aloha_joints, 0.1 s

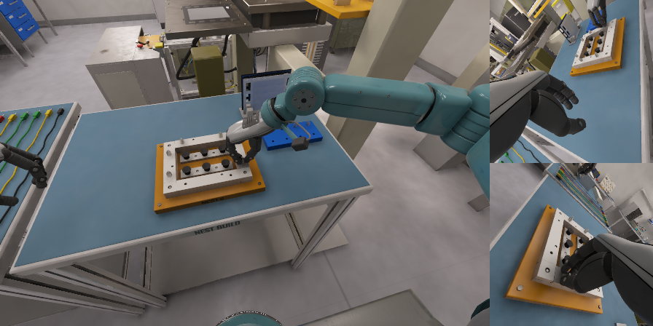R joints 89 46 -85 109 86 -50 -10, 496 -95 60, 6 3 -100, 34 94 5, 3, tips 15 36 124, 24 54 125, 6 55 126. L joints 119 85 -103 118 103 -56 -14, 450 320 136, 3 -3 -100, -70 71 -4, 29, tips 15 -25 124, 23 -69 125, 6 -69 126. Torso joints 255. Base. Head -14 50. Camera 164 -19 445, 63 -16 -76, -24 -97 0
[2.078, 1.483, -1.804, 2.064, 1.804, -0.979, -0.250, 0.30, 0.015, -0.025, 0.124, 0.023, -0.069, 0.125, 0.006, -0.069, 0.126, 1.558, 0.801, -1.478, 1.897, 1.498, -0.880, -0.172, 0.03, 0.015, 0.036, 0.124, 0.024, 0.054, 0.125, 0.006, 0.055, 0.126, 0.255, 0.000, 0.000, 0.000, -0.243, 0.871]

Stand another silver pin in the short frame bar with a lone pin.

[2.078, 1.483, -1.803, 2.065, 1.804, -0.979, -0.249, 0.31, 0.015, -0.025, 0.124, 0.024, -0.069, 0.126, 0.006, -0.069, 0.126, 1.560, 0.802, -1.477, 1.898, 1.499, -0.882, -0.171, 0.00, 0.015, 0.038, 0.124, 0.024, 0.053, 0.125, 0.006, 0.053, 0.125, 0.255, 0.000, 0.000, 0.000, -0.243, 0.871]
